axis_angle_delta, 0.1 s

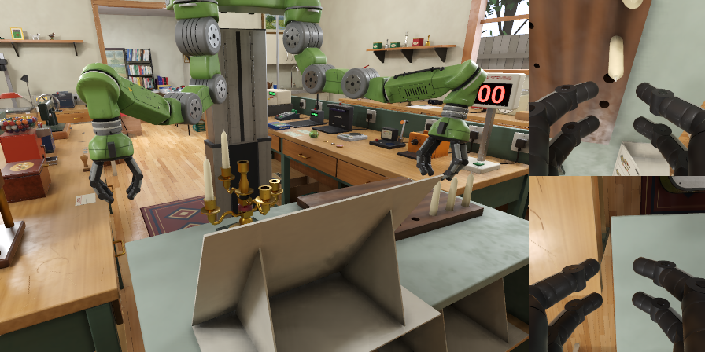R 372 -508 1030, 0 0 -100, 0 100 0, 29, tips 18 -23 147, 18 22 147, -18 22 147, -18 -22 147. L 641 274 1027, 3 -24 -97, 99 12 0, 33, tips 19 24 146, 18 -25 146, -18 -25 147, -18 25 146. Base. Camera 1176 -513 1321, -85 42 -33, 45 89 -2

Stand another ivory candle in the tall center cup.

right position: 0.0 0.0 0.0; gripper: 3.0; thumb: 0.0 0.0 -0.1; index: 0.0 0.0 0.0; middle: 0.0 0.0 0.0; ring: 0.0 0.0 0.0
left position: -0.1 0.1 -2.7; rotation: -0.36 0.93 0.05 0.1; gripper: 3.3; thumb: 0.0 0.0 0.0; index: 0.0 0.0 0.0; middle: 0.0 0.0 -0.1; ring: 0.0 0.0 0.0
base: 0.0 0.0 0.0
